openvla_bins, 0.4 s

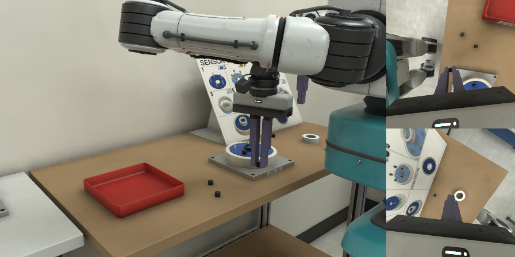R 360 -95 1237, 1 96 29, 84 15 -53, 0. L 159 78 894, 0 96 29, -84 -16 52, 12. Base. Camera 1236, 0 -96 -29

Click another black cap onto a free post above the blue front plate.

128 128 128 128 128 128 0 146 99 183 128 128 128 1 128 128 128
